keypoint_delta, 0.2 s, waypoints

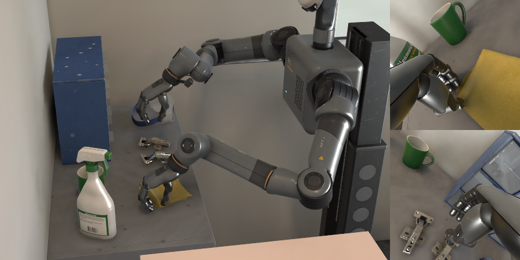R -136 915 1786, -3 100 -1, -98 -3 -20, 26, tips 17 25 123, 25 68 124, 6 68 125, -14 68 121. L -112 1037 1484, -1 100 0, 99 1 14, 22, tips 16 -28 124, 25 -67 125, 6 -67 124, -14 -67 121. Camera 1054, 0 47 88, 100 0 0

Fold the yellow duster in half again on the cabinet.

R499501500505499500496499498t500500500i500501501m500500500r500500500 L499504499496500499505500502t501497499i500502500m500501500r500503500
